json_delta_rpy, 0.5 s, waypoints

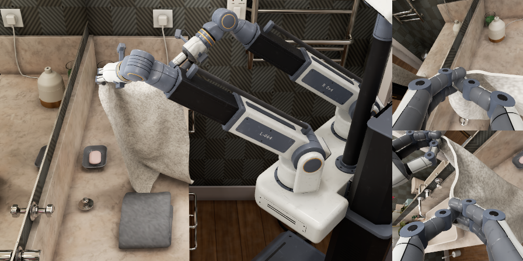R 421 400 459, 22 80 -56, 39 -60 -70, 0, tips 0 -5 144, 12 -4 145, -12 5 147. L 531 540 462, 80 -12 -59, -40 -84 -37, 0, tips 0 3 144, 12 3 145, -12 -5 147. Camera -540 1280 1308, 53 -56 -63, -72 -70 1

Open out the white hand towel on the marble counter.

{"right": {"position": {"x": -61.4, "y": 58.3, "z": 73.3}, "rotation": {"roll": 5.8, "pitch": 0.8, "yaw": 3.6}, "thumb": {"thumb_x": 0.0, "thumb_y": 28.9, "thumb_z": -20.0}, "index": {"index_x": 0.0, "index_y": -20.1, "index_z": -13.4}, "middle": {"middle_x": 0.0, "middle_y": -26.8, "middle_z": -15.4}}, "left": {"position": {"x": -53.8, "y": 50.0, "z": 73.8}, "rotation": {"roll": 0.7, "pitch": -7.4, "yaw": -2.3}, "thumb": {"thumb_x": 0.0, "thumb_y": -26.3, "thumb_z": -18.7}, "index": {"index_x": 0.0, "index_y": 19.3, "index_z": -12.5}, "middle": {"middle_x": 0.0, "middle_y": 25.2, "middle_z": -14.7}}}
